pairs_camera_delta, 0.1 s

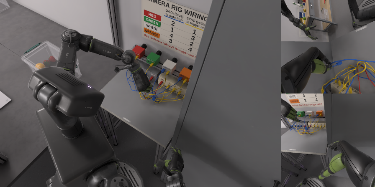R 111 300 953, -43 10 90, 71 -57 41, 96, tips 15 -12 123, 21 106 124, 4 106 125, -13 107 122, -28 104 102. L 45 -20 1122, 56 34 75, -7 -89 46, 0, tips 15 -40 125, 17 -50 125, 7 -45 63, -10 -43 56, -22 -41 51. Base. Camera 1085, -1 -58 -81

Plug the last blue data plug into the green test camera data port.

R: position x=+0 y=+0 z=+0 | L: position x=+0 y=+0 z=+0 thumb thumb_x=+3 thumb_y=-25 thumb_z=-11 index index_x=+5 index_y=+22 index_z=-11 middle middle_x=+0 middle_y=+0 middle_z=+0 ring ring_x=+0 ring_y=+0 ring_z=+0 little little_x=+0 little_y=+0 little_z=+0 | base forward=+0 left=+0 turn_left=+0.0
